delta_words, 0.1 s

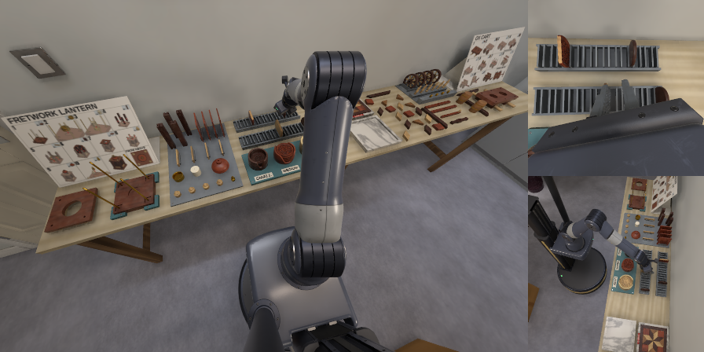R 90 549 723, -12 83 55, 83 -22 51, 24. Base. Head -12 57. Camera 1486, 0 84 54, 100 0 0

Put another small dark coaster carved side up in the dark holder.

R right 16 down 4 away 38 tipnear 2 cw 6 tipleft 4 B500500500
